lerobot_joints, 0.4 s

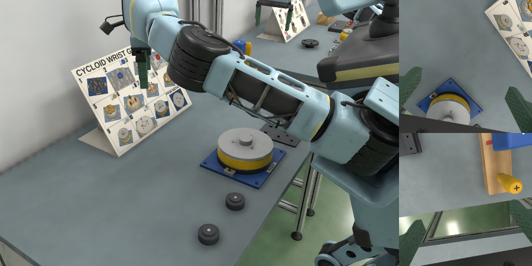R joints 127 57 -85 71 -88 109 101, 537 -472 283, 1 0 -100, 100 6 1, 110. L joints 134 20 -100 54 -72 100 71, 618 189 301, 0 0 -100, 60 -80 0, 110. Torso joints 446. Base. Camera 12 855 688, 46 -70 -54, -84 -54 0
{"right_j1.pos": 127.0, "right_j2.pos": 57.5, "right_j3.pos": -84.7, "right_j4.pos": 71.2, "right_j5.pos": -87.9, "right_j6.pos": 108.9, "right_j7.pos": 100.8, "right_grip.pos": 100, "left_j1.pos": 133.8, "left_j2.pos": 19.6, "left_j3.pos": -100.1, "left_j4.pos": 54.2, "left_j5.pos": -71.6, "left_j6.pos": 99.8, "left_j7.pos": 71.2, "left_grip.pos": 100, "t1.pos": 445.6, "forward.pos": 0.0, "left.pos": 0.0, "turn_left.pos": 0.0}

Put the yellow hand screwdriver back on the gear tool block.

{"done": true}
